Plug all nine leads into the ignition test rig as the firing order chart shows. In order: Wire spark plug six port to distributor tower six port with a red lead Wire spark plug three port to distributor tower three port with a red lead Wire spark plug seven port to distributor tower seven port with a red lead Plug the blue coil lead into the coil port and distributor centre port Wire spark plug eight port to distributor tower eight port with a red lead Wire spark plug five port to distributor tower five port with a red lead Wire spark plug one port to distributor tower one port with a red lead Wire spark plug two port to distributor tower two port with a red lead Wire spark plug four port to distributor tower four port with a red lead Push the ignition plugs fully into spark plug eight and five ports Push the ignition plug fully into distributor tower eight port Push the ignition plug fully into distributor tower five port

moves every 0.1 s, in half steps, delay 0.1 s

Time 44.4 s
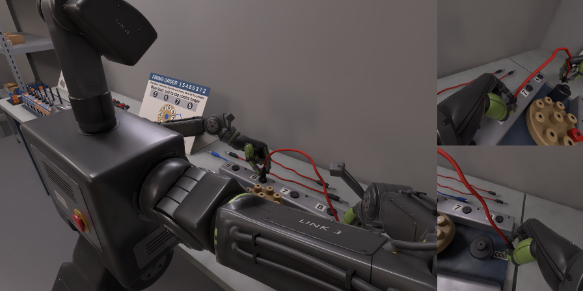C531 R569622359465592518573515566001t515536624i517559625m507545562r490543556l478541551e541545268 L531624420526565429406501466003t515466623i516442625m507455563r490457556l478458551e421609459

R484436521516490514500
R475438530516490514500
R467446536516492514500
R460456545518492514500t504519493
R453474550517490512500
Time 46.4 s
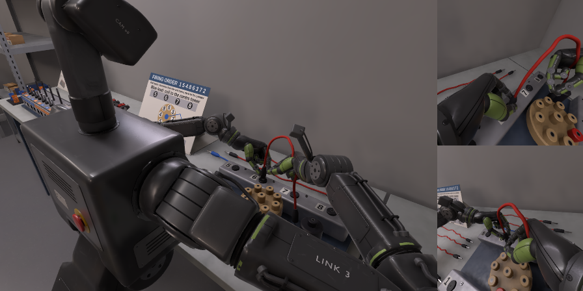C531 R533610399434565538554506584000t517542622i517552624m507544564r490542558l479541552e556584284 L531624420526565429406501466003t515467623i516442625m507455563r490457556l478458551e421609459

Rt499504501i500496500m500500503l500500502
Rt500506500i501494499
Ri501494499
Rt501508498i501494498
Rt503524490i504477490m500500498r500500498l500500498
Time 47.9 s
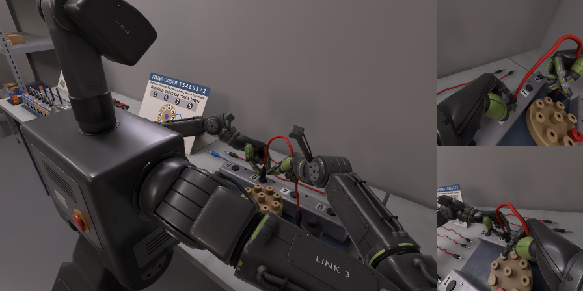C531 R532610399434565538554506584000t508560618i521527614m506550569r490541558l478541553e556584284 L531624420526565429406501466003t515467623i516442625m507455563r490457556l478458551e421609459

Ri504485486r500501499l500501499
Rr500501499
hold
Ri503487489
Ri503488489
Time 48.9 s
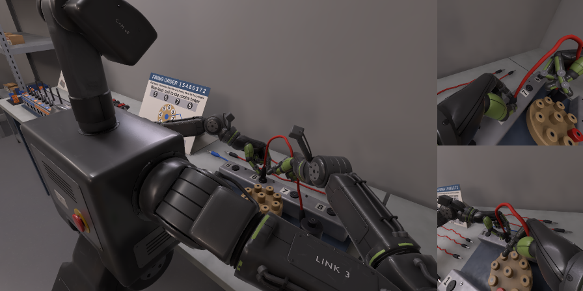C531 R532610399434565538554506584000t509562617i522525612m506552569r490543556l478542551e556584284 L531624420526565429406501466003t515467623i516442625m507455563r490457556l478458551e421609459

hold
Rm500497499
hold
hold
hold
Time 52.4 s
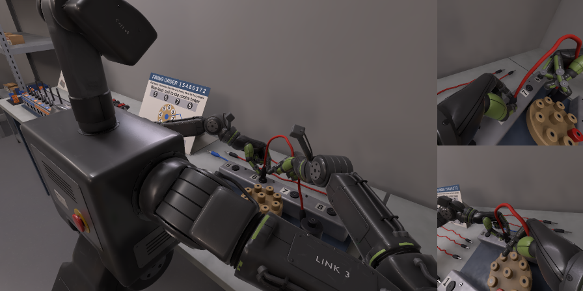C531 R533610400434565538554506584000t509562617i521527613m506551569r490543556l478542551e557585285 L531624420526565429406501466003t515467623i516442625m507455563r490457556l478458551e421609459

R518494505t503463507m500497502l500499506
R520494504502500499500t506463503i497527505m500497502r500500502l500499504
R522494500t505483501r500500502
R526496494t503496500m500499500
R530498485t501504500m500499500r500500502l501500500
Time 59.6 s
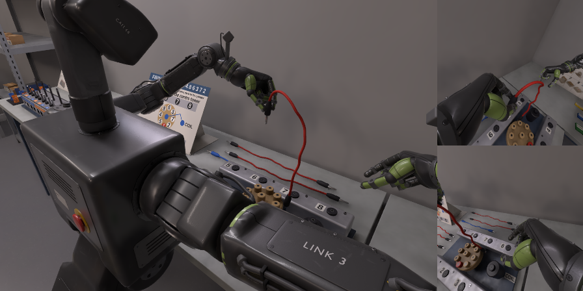C531 R577590365437570534554509583022t515521624i515573625m506544574r490541566l479539560e547557270 L530566417526565429406501466003t515466623i516442625m507455563r490457556l478458551e432579466

R475494512505500502500 L498448496
R475494512506500504500 L499452498
R476496510 L499458498
R481498507504500503500 L500470500
R487496504 L498480501
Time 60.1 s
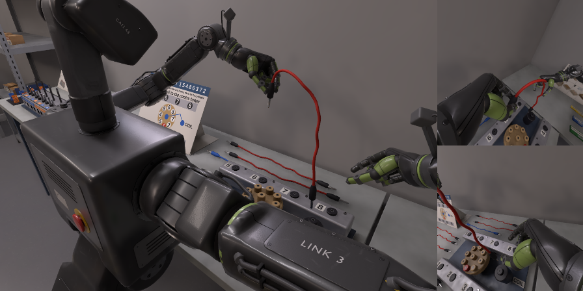C531 R571589368435566537554506584022t515521624i515573625m506544574r490541566l479539560e545556269 L530554416526565429406501466003t515466623i516442625m507455563r490457556l478458551e436571465

R493496504
hold
hold
hold
hold
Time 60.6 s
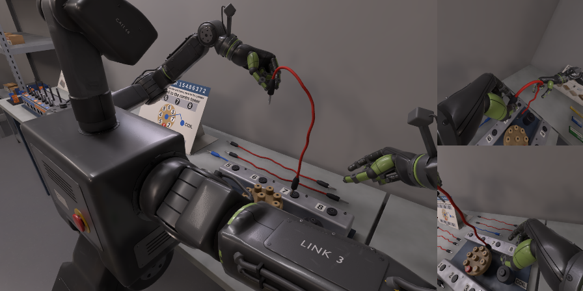C531 R570589369434566537554506584022t515521624i515573625m506544574r490541566l479539560e545556269 L530553416526565429406501466003t515466623i516442625m507455563r490457556l478458551e437569465

Lt506460478
hold
hold
hold
hold
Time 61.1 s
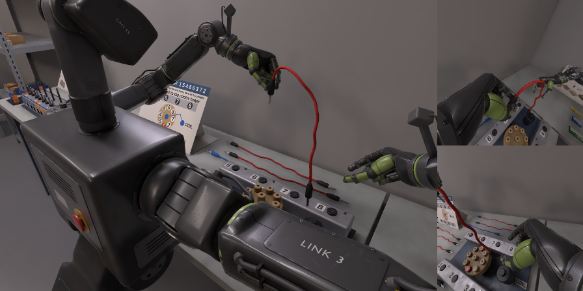C531 R571589369434566537554506584022t515521624i515573625m506544574r490541566l479539560e545556269 L530553416526565429406501466003t515466623i516442625m507455563r490457556l478458551e437569465

hold
hold
hold
hold
hold
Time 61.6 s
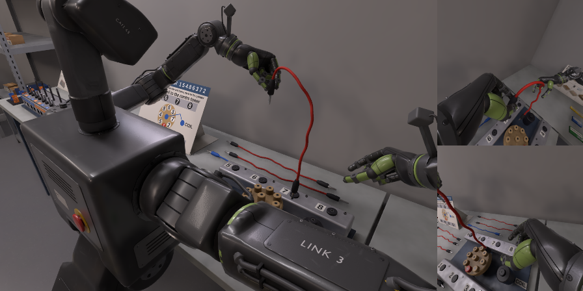C531 R571589369434566537554506584022t515521624i515573625m506544574r490541566l479539560e545556269 L530553416526565429406501466003t515466623i516442625m507455563r490457556l478458551e437569465

hold
hold
hold
hold
hold
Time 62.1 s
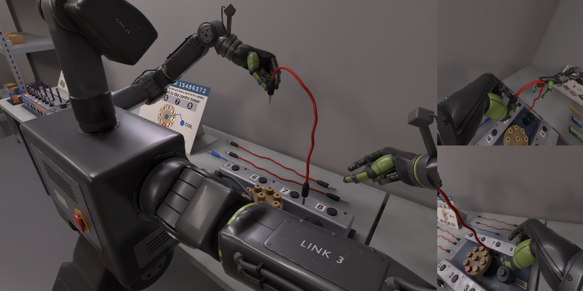C531 R571589369434566537554506584022t515521624i515573625m506544574r490541566l479539560e545556269 L530553416526565429406501466003t515466623i516442625m507455563r490457556l478458551e437569465

hold
hold
hold
hold
hold
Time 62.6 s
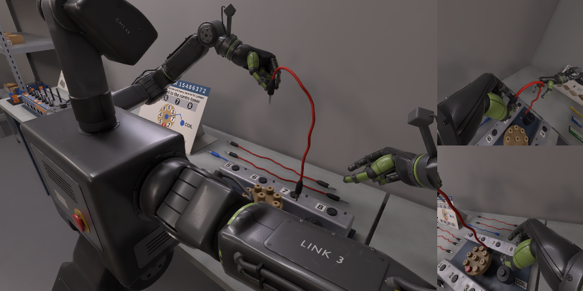C531 R571589369434566537554506584022t515521624i515573625m506544574r490541566l479539560e545556269 L530553416526565429406501466003t515466623i516442625m507455563r490457556l478458551e437569465

hold
hold
hold
hold
hold
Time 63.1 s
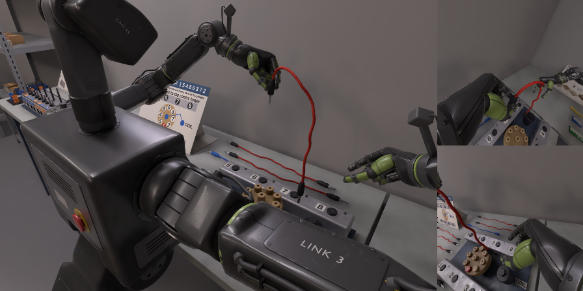C531 R571589369434566537554506584022t515521624i515573625m506544574r490541566l479539560e545556269 L530553416526565429406501466003t515466623i516442625m507455563r490457556l478458551e437569465

hold
hold
hold
hold
hold
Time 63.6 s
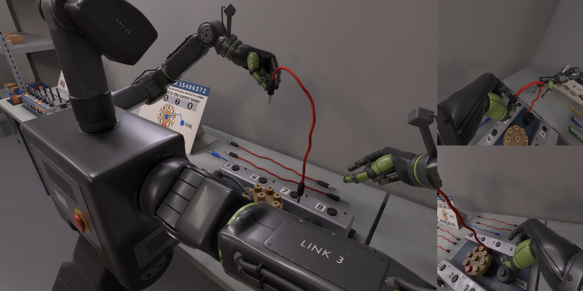C531 R571589369434566537554506584022t515521624i515573625m506544574r490541566l479539560e545556269 L530553416526565429406501466003t515466623i516442625m507455563r490457556l478458551e437569465

hold
hold
R490502503
R486510507502500499500
R478522513504500498500
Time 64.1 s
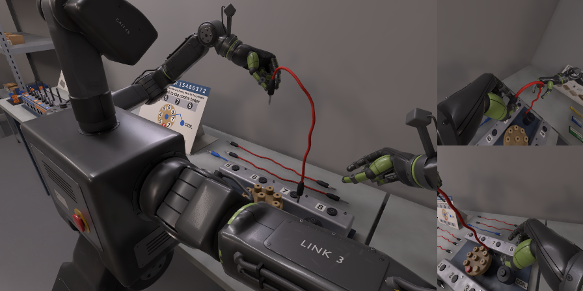C531 R569590369434565538554506584022t515521624i515573625m506544574r490541566l479539560e545555268 L530553416526565429406501466003t515466623i516442625m507455563r490457556l478458551e437569465

R472530520504500498500
R467534523504500500500
R463536525506500499500
R463534525
R462534523504502498500
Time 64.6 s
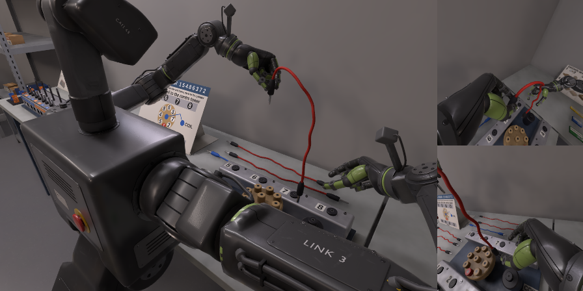C531 R562599375435564540554502584022t515521624i515573625m506544574r490541566l479539560e546557269 L530553416526565429406501466003t515466623i516442625m507455563r490457556l478458551e437569465

R465530519504500498500
R469528518
R472524516502500499500
R474520515
R478518513
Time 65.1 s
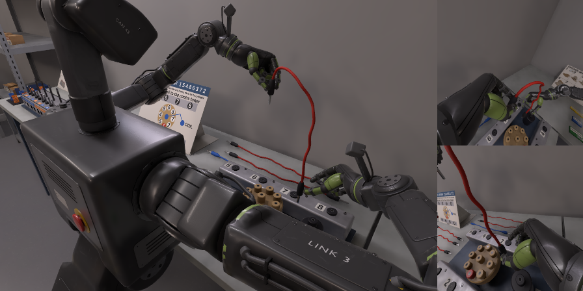C531 R554607381435564542554499584022t515521624i515573625m506544574r490541566l479539560e548560270 L530553416526565429406501466003t515466623i516442625m507455563r490457556l478458551e437569465

R479516512
R484510508
R489506505
hold
hold
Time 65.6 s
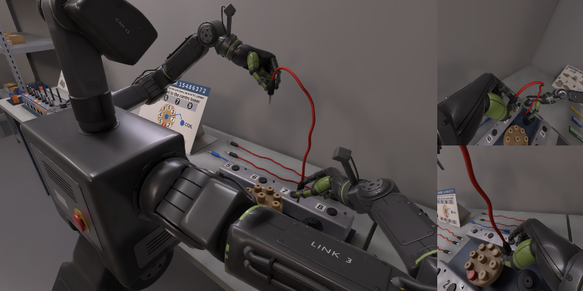C531 R550611383435564542554499584022t515521624i515573625m506544574r490541566l479539560e549563272 L530553416526565429406501466003t515466623i516442625m507455563r490457556l478458551e437569465

hold
R496498500t500504500i500496500
R496500502
R496502502t500504500i500496500
R496502502t500504499i500496499l500500499
R494502501t501517496i502483496m500500497r500500498l500500498
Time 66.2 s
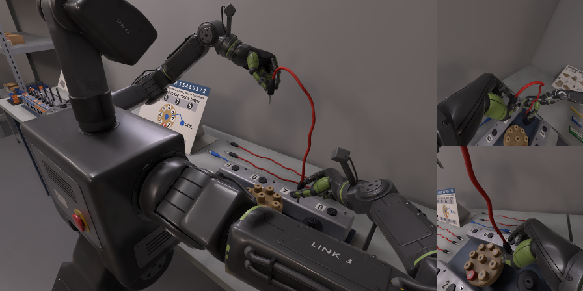C531 R550612383435564542554499584017t516525624i516569625m506544574r490541566l479539560e549563272 L530553416526565429406501466003t515466623i516442625m507455563r490457556l478458551e437569465

R494500501t500505499i500495499m500500499r500499500l500500499
Rt501514496i502486496m500500498r500500498l500501498
Rt499493502i498507502m500500502r500500501l500500501
Rt499492502i498508502
Rt499491502i498509502
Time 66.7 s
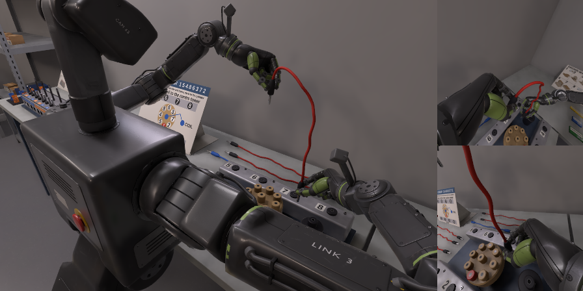C531 R550612384435564542554499584008t515531623i516563625m506544573r490540565l479539559e550563272 L530553416526565429406501466003t515466623i516442625m507455563r490457556l478458551e437569465

Rt500496501i500503501
Rt500501500i500499500
Rt500502500
hold
hold
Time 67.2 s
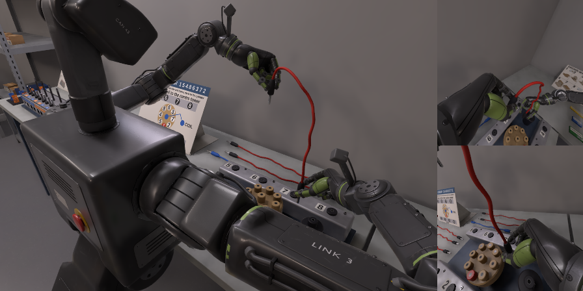C531 R550612384435564542554499584014t515526625i515568626m506544574r490540566l479539560e550563272 L530553416526565429406501466003t515466623i516442625m507455563r490457556l478458551e437569465

hold
hold
hold
R499496498
R501496497
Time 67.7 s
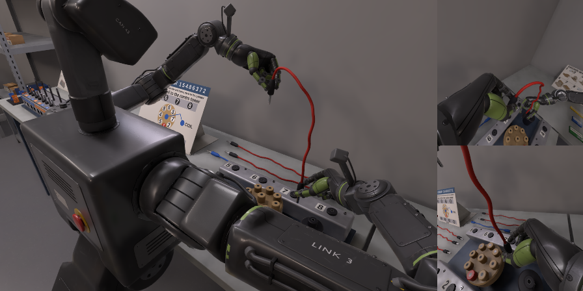C531 R550612384435564542554499584014t515526625i515568626m506544574r490540566l479539560e550563272 L530553416526565429406501466003t515466623i516442625m507455563r490457556l478458551e437569465

R501496497
R501496497
hold
hold
hold
hold
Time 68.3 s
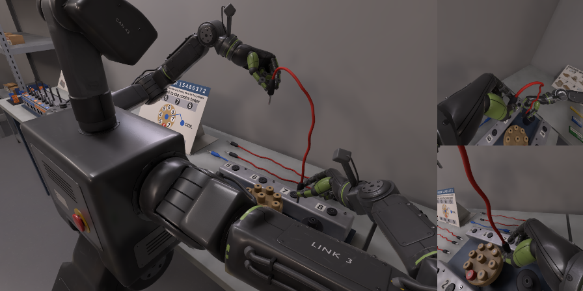C531 R551612383435564542554499584014t515526625i515568626m506544574r490540566l479539560e549563272 L530553416526565429406501466003t515466623i516442625m507455563r490457556l478458551e437569465

hold
Rt500506500i500493500
R496498500
Ri501493500
Rt500505500i501493500
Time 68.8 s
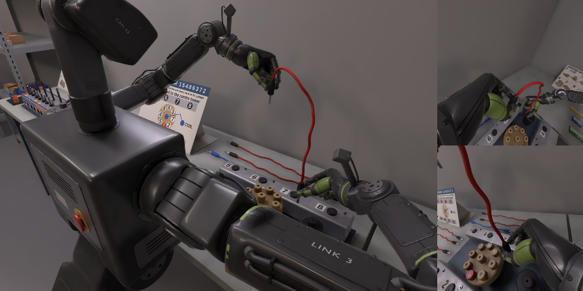C531 R551612383435564542554499584008t515530625i515563626m506544574r490540566l479539560e549563272 L530553416526565429406501466003t515466623i516442625m507455563r490457556l478458551e437569465

Rt500502499i500497499
R496496500t502518494i503482493m500500498r500500499l500500499
Rt504534484i506467482m500500497r500500497l501500497
Rt506544475i509459473
Rt506542476i509460474m500500497r500500497l501501497
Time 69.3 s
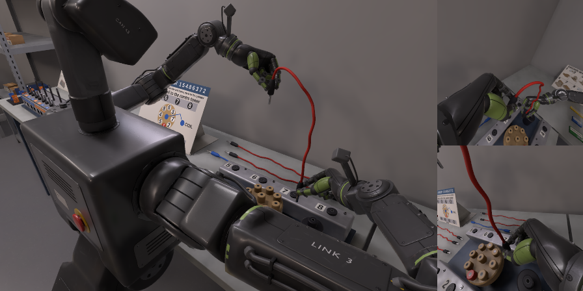C531 R550612383435564542554499584002t515534624i517558625m506544572r490540564l479539558e549563272 L530553416526565429406501466003t515466623i516442625m507455563r490457556l478458551e437569465

Rt507542476i509459473m500500497r500500497l501500497
Rm500500497l500500498
Rt507540477m500500497r500500497l500500498
hold
Rm500500497r499501497l500501498
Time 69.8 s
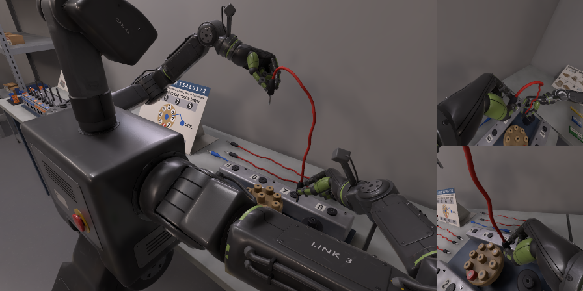C531 R550612383435564542554499584001t515536623i516559626m506544567r490540559l479540553e549563272 L530553416526565429406501466003t515466623i516442625m507455563r490457556l478458551e437569465

hold
Rm500500497l500501498
hold
Rm500500497r500501499l500501499
R495496503 L496508502
R489494505 L497524504499502498500
R480490510m500501499r500501499 L497548508499504498500
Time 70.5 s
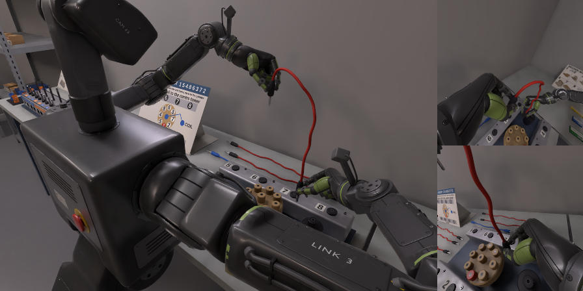C531 R550612384435564542554499584001t515536623i516559626m506544563r490542557l478541551e549563272 L530555417526565429406501466003t515466623i516442625m507455563r490457556l478458551e437570465

R474486515497500499500 L497570513499504498500e479548506
R466484521 L499586516499506498500
R463482525497500499500 L499596516499506498500
R465480528 L498600514499506498500
R468482529499500498500 L497600508499508498500
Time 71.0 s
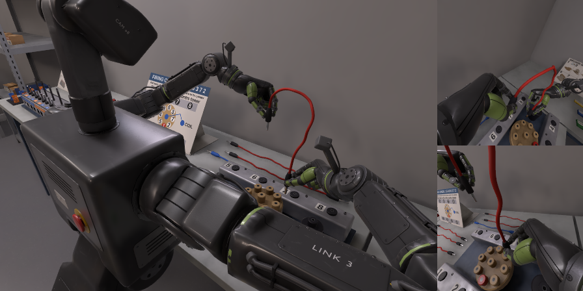C531 R542608390436565541554501584002t515536623i516559626m506545562r490542556l478541551e552568274 L531580421523564427404502472003t515466623i516442625m507455563r490457556l478458551e431587465

R469484528499500498500 L497600504499508498500
R470486530497500499500 L498600501499506498500
R475488530t506534483i508463479r500501499l500501499e516562537 L497598499499506498500
R477492527499502498500t505527489i506469485m500500499r500501498 L498590496499504498500
R483504520t504519493i504477490l500501499 L498574496499502498500
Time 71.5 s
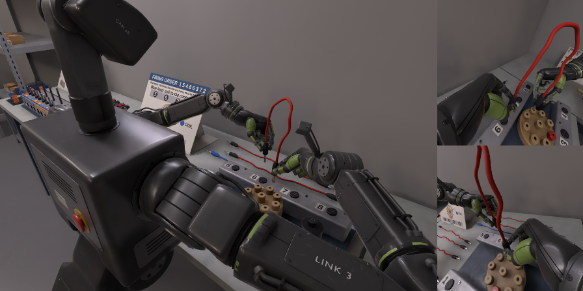C531 R536605397436566540554502584002t515535624i516559625m506545562r490543556l478542551e555580280 L531605421520563425403503477003t515466623i516442625m507455563r490457556l478458551e427601462

R487514511499500498500t504519493i504478491r500501500 L497558495501502497500e492526488
R495516503t503521492 L496536497e495514494
R497514499 L497518499e498506496
L497506499500500500500
R498500501t506521492i500477490m500500501r500499500l501499501
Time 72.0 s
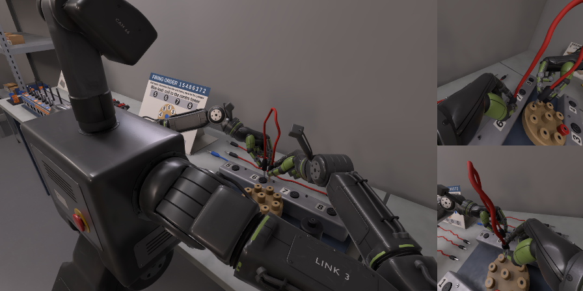C531 R534609399437567540554501584003t514534624i521558626m506545561r490544555l478543550e556585284 L531617420520563425402505478003t515466623i516442625m507455563r490457556l478458551e424608459

Rt507522492i500476489
Rt508523491
R497498499t504524491
Rt501521492i504480492
Rt499521492
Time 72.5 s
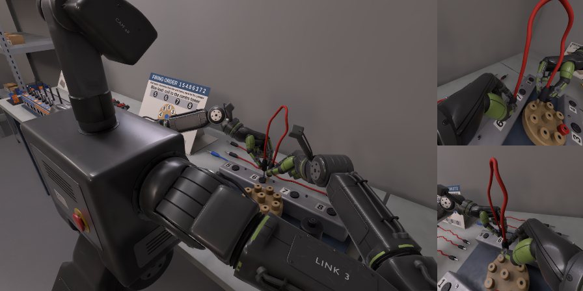C531 R534609399437567540554501584003t520534624i516558625m506545562r490543556l478542551e556585284 L531617420519563424402504478003t515466623i516442625m507455563r490457556l478458551e424608459

hold
Ri500478490
hold
hold
Rt508520493i494478489
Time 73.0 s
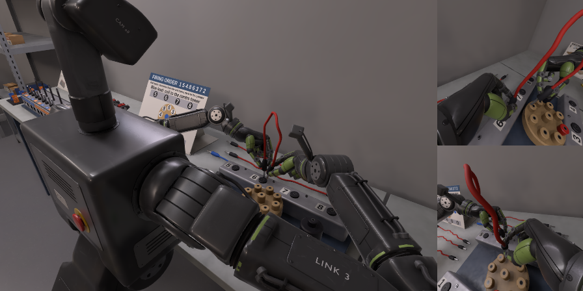C531 R534609399437567540554501584001t512535624i527556625m506545562r490543556l478542551e556585284 L531617420519563425402504479003t515466623i516442625m507455563r490457556l478458551e424608459

Rt511521492i493478488
Rt514522492i496476488
Rt512525490i502479490
Rt505525491i503482493
Rt498522491i503484493
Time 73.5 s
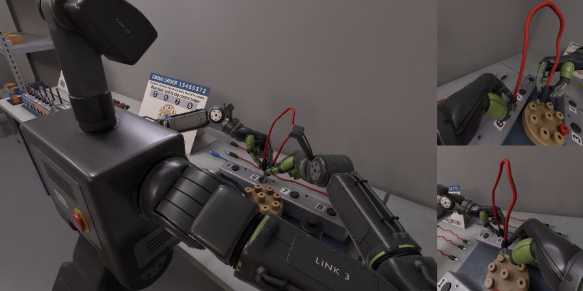C531 R534609399437567540554501584002t525534624i516556625m506545562r490543556l478542551e556585284 L531617420519563424402504479003t515466623i516442625m507455563r490457556l478458551e424608459

Rt495521492i503483493
Rt494519493i504481492
hold
Rt494518493i503479491
Rt497520493i499478490
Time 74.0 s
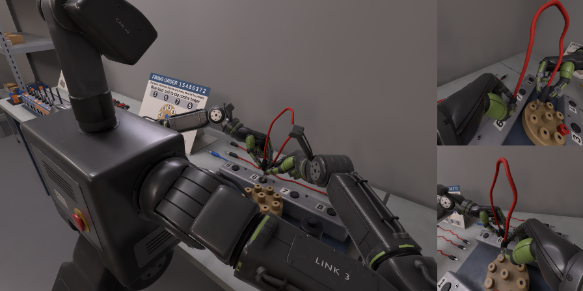C531 R534609399437567540554501584003t520534624i522558626m506545562r490543556l478542551e556585284 L531617420519563424402504478003t515466623i516442625m507455563r490457556l478458551e424608459

hold
Rt505520492i498478490
Rt506521492i502480492
hold
hold
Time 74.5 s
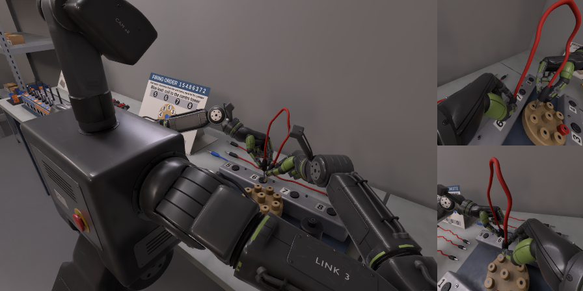C531 R534609399437567540554501584003t519534624i516558625m506545562r490543556l478542551e556585284 L531617420519563424402504479003t515466623i516442625m507455563r490457556l478458551e424608459

hold
Rt499520493
hold
hold
hold
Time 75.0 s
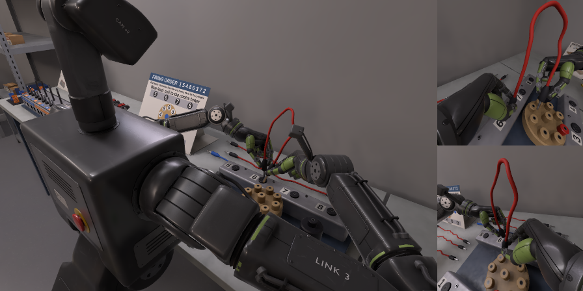C531 R534609399437567540554501584003t520534624i516558625m506545562r490543556l478542551e556585284 L531617420519563424402504479003t515466623i516442625m507455563r490457556l478458551e424608459

hold
Rt498520492i504480491
hold
L496496502
L490492507
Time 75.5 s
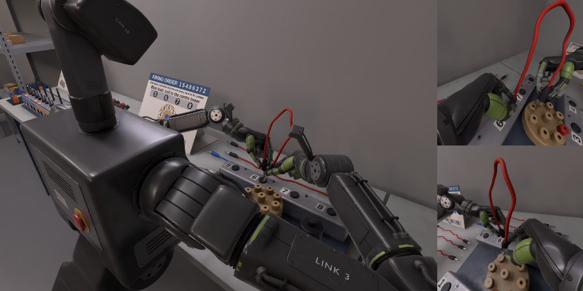C531 R534609399437567540554501584003t517534624i519558625m506545562r490543556l478542551e556585284 L531617420519563424402504479003t515466623i516442625m507455563r490457556l478458551e424608459

L484484512
L477476520
Rt505521492i500480491 L469468528
L467464532
L465462533
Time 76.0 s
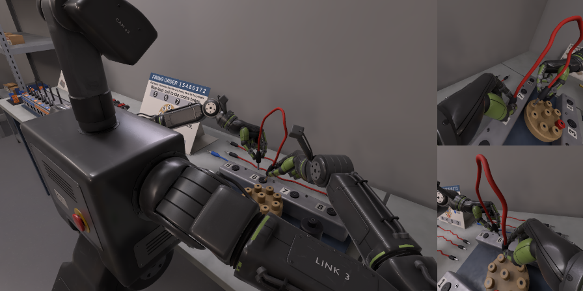C531 R534609399437567540554501584002t514534624i517557625m506545562r490543556l478542551e556585284 L526611426520563425402505478003t515466623i516442625m507455563r490457556l478458551e420606461

L464460531
R497498499499500498500t501517493i503485493 L468456529
R497498499498500496500t498494502i498507503m500499503r500499502l500499502 L474452524
R496496500497500495500t498498502i499504503m500498512r500497511l501497509 L478446518
R497496499499500494500t499500502i499502502 L481438512
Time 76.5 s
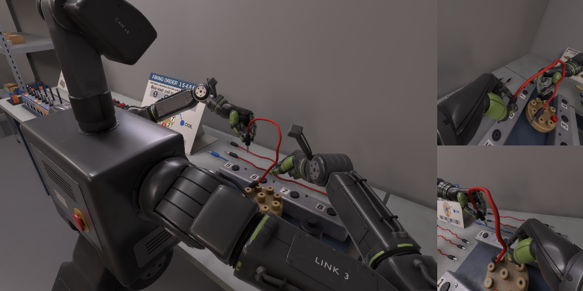C531 R534609399439569539554501584000t515538623i516554625m507544566r490541559l478540554e556585284 L517598434520563425402505478003t515466623i516442625m507455563r490457556l478458551e414599465

R497496499498500492500i500497501 L484432508
R497496499498500492500t500504500i500496500 L483434506
R497494499498500492500t501511496i502489496r500500499l500501500 L482434504
R497496499498500492500t504528487i506472486m500500497r500500497l500501498 L484434503e504462512
R497496499497500490500t506541476i509460473l501500497 L487436502e505460511
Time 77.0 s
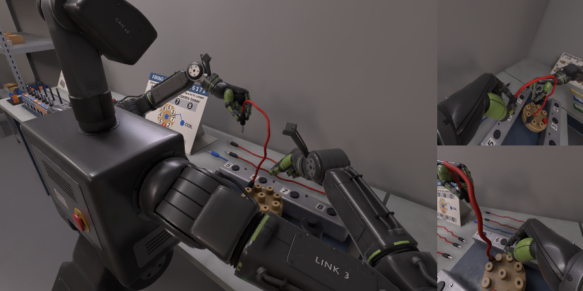C531 R534608399444574538554498584000t514541624i517550625m506543574r490540565l479539559e557585285 L513580436520563425402505478003t515466623i516442625m507455563r490457556l478458551e414590469

R497496499497500490500t504530487i506474486m500500497r500500497l501500497 L493440499
R497496499498500492500t508544473i509460471m500500497r500500497l500500497 L497442495
R497498499498500492500m500500497r500500497l500500497 L498448492
R497498499497500490500t509536480i508465478m500500497r500500497l500500498 L498450492
R497498499497500490500t506489505i497517507m500500497r500501498l500501499 L499448494
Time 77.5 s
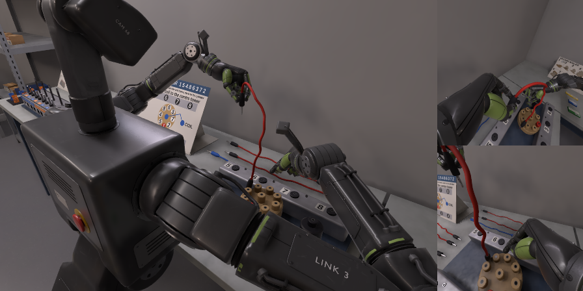C531 R535608399450579536554496584000t508556618i520531616m506545569r491540560l479539555e557586287 L513565435519563425402504478003t515466623i516442625m507455563r490457556l478458551e418581470

R497498499498500492500t507494505i498512507m500499499r499502499 L499450494
R497498499498500492500t507492505i498513506m500498501r499501502l500500501 L499454494
R496498500498500492500t513534478i507471478m500499499r499501499l500501499 L499458494
R496498500499500494500t507492503i498510504m500500497r500501498 L500468496
R496500500498500496500t507491504m500499500r500500501l500500501 L499478498
